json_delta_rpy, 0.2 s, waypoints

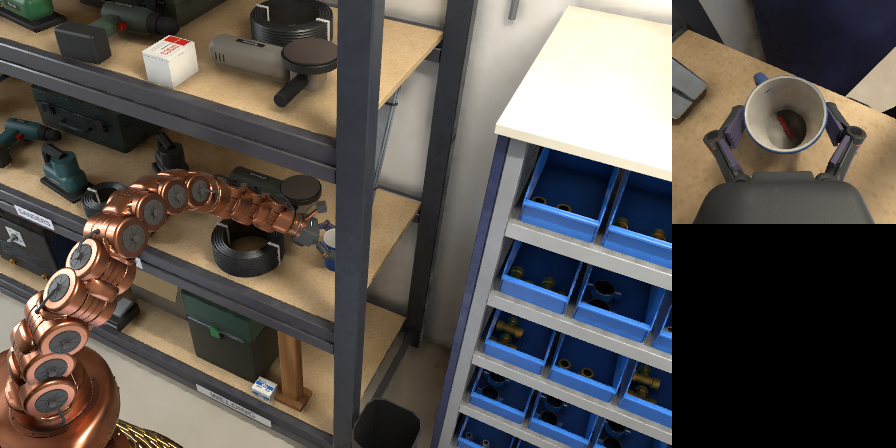R 756 -323 754, 42 -72 -55, -86 -51 0, 91. Camera -326 -869 1919, 66 34 -67, 47 -88 1

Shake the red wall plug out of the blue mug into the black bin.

{"arm": {"position": {"x": 0.1, "y": 0.0, "z": -0.5}, "rotation": {"roll": 0.3, "pitch": -0.1, "yaw": -0.1}, "grip": 0.71}}
